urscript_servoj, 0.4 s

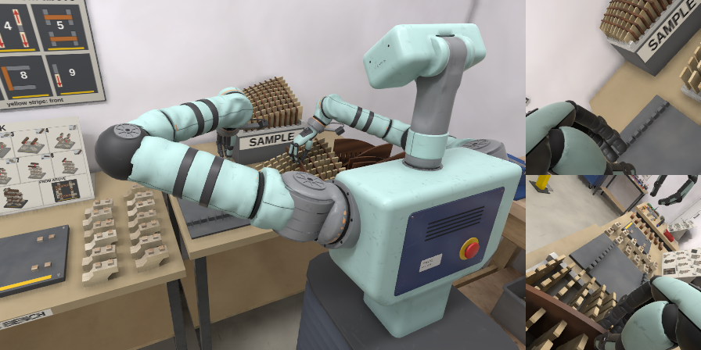R joints 72 39 -46 85 120 -88 -9, 525 -37 120, -2 2 -100, 3 100 2, 2, tips 12 32 105, 18 46 105, 3 47 106. L joints 97 90 -74 131 98 -84 93, 461 242 221, 1 0 -100, -100 0 -1, 12, tips 13 -27 105, 18 -51 105, 3 -52 105. Torso joints 231. Base. Camera -317 493 658, 77 -36 -52, -40 -91 4
servoj([1.2628, 0.6797, -0.8088, 1.4835, 2.0903, -1.5355, -0.1630]) # right
rq_move(249) # right
set_thumb([0.012, 0.032, 0.105]) # right
set_index([0.018, 0.046, 0.105]) # right
set_middle([0.003, 0.047, 0.106]) # right
servoj([1.6982, 1.5708, -1.2852, 2.2812, 1.7154, -1.4690, 1.6257]) # left
rq_move(218) # left
set_thumb([0.013, -0.027, 0.105]) # left
set_index([0.018, -0.051, 0.105]) # left
set_middle([0.003, -0.052, 0.105]) # left
set_torso([0.231])
set_base([0.000, 0.000, 0.0000])

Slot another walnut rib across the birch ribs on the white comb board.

servoj([1.2590, 0.6807, -0.8091, 1.4864, 2.0870, -1.5333, -0.1637]) # right
rq_move(255) # right
set_thumb([0.012, 0.033, 0.104]) # right
set_index([0.018, 0.044, 0.105]) # right
set_middle([0.003, 0.045, 0.105]) # right
rq_move(217) # left
